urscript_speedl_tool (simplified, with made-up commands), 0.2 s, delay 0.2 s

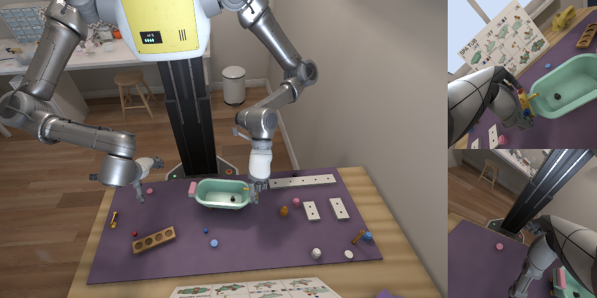R -303 658 481, 0 100 0, 14 0 99, 104, tips 7 -22 127, 25 124 128, 6 125 128, -11 125 125. L 67 654 443, 0 100 0, 10 0 99, 47, tips 12 -8 134, 17 -95 136, 7 -49 68, -11 -47 60. Base. Camera 780, -4 72 69, 100 5 0

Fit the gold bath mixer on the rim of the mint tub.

right: speedl(in_tool([0.000, 0.000, 0.000, 0.00, 0.00, 0.00]), a=5)
right: rq_move(0)
right: set_thumb([0.000, 0.000, 0.000])
right: set_index([0.000, 0.000, 0.000])
right: set_middle([0.000, 0.000, 0.000])
right: set_ring([0.000, 0.000, 0.000])
left: speedl(in_tool([-0.001, -0.003, 0.006, 0.00, 0.00, 0.00]), a=5)
left: rq_move(176)
left: set_thumb([0.000, 0.000, 0.000])
left: set_index([0.000, 0.000, 0.000])
left: set_middle([0.000, 0.000, 0.000])
left: set_ring([0.000, 0.000, 0.000])
set_base([0.000, 0.000, 0.00])
